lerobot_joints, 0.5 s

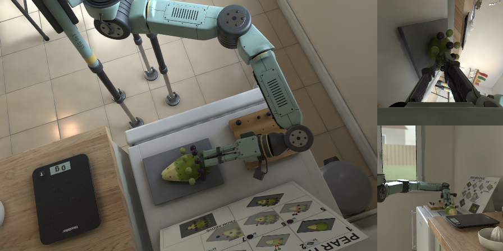R joints -48 92 97 65 21 99 10, 738 -19 914, -44 -80 -41, -20 -36 91, 16. Torso joints 616. Base. Camera 861 -132 1699, -30 14 -94, 59 81 -6
{"j1.pos": -48.2, "j2.pos": 92.1, "j3.pos": 96.5, "j4.pos": 65.1, "j5.pos": 21.1, "j6.pos": 99.2, "j7.pos": 10.0, "grip.pos": 13, "t1.pos": 616.4, "forward.pos": 0.0, "left.pos": 0.0, "turn_left.pos": 0.0}

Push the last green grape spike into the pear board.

{"j1.pos": -48.3, "j2.pos": 91.7, "j3.pos": 96.6, "j4.pos": 67.0, "j5.pos": 21.3, "j6.pos": 97.4, "j7.pos": 9.5, "grip.pos": 10, "t1.pos": 616.2, "forward.pos": 0.0, "left.pos": 0.1, "turn_left.pos": 0.0}
